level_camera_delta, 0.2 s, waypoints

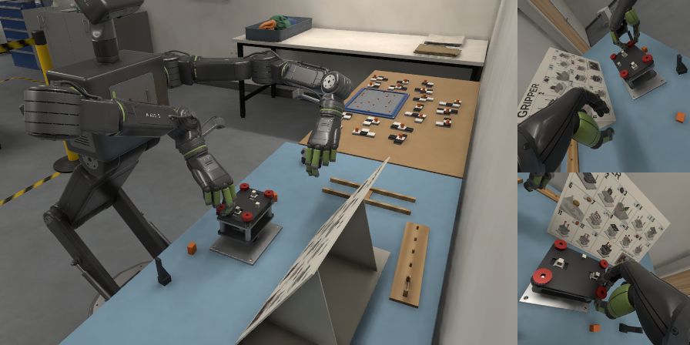R -104 544 788, 0 100 0, 72 0 -70, 22, tips 15 28 124, 24 65 125, 6 65 126, -10 40 66, -21 39 59. L 146 511 915, 0 100 0, 40 0 92, 29, tips 15 -25 124, 23 -69 125, 7 -70 126, -10 -40 66, -22 -39 60. Base. Camera 673, -1 50 87, 100 2 0

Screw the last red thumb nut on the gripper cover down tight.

R500500500500501500493t500504500i500498500m500499499r500500500l500500500 L500500500500500500499t500500500i500500500m500499500r500500499l500500500 B500500500
